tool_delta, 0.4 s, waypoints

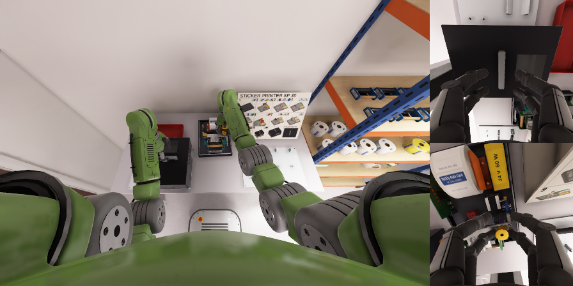R 58 713 493, 0 100 0, 99 0 -12, 32, tips 18 -24 146, 18 24 146, -18 19 148, -18 -17 148. L -253 644 313, 0 100 0, 0 0 100, 46, tips 18 31 147, 18 -31 146, -18 -31 147, -18 31 146. Base. Head 0 60. Camera 827, 0 87 50, 100 0 0

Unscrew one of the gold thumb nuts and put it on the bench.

R498495501500500464499t500501500i500500500m500492498r500512496 L500500500500500500501t500500500i500499500m500499500r500500500 B500500500
